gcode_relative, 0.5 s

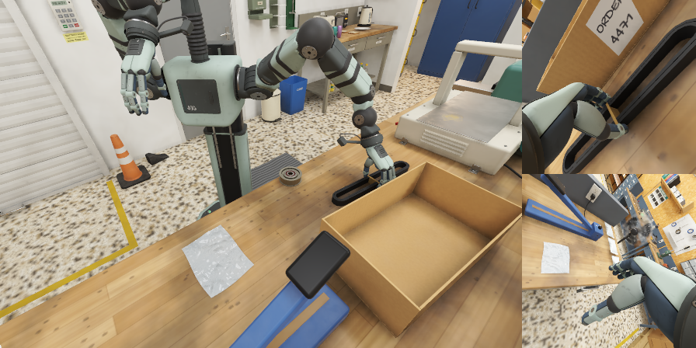R 463 44 335, 0 0 -100, 100 0 0, 81, tips 13 -10 103, 18 89 104, 3 90 105, -11 90 102. L 308 607 15, 0 1 -100, -79 -61 0, 40, tips 13 -11 105, 18 -64 105, 4 -64 105, -10 -65 102. Camera 933 357 522, -77 -14 -62, -14 99 -5

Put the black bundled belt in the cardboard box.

T2 G91 G1 X0.2 Y0.3 Z37.1 A0.0 B0.0 C0.0 S25.6
